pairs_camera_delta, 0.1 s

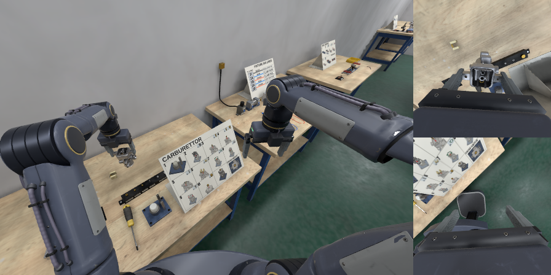R 188 52 529, 0 73 69, 100 -4 4, 110. L -383 69 729, 0 73 69, 99 -11 12, 83. Base. Camera 772, 0 -73 -69

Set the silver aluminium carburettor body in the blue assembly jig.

R: position x=+0 y=+0 z=+0 rotation rx=+0.1 ry=+0.0 rz=+0.0 | L: position x=+12 y=-6 z=+5 rotation rx=+0.0 ry=+0.7 rz=+0.6 grip=-10 | base forward=+0 left=+0 turn_left=+1.1
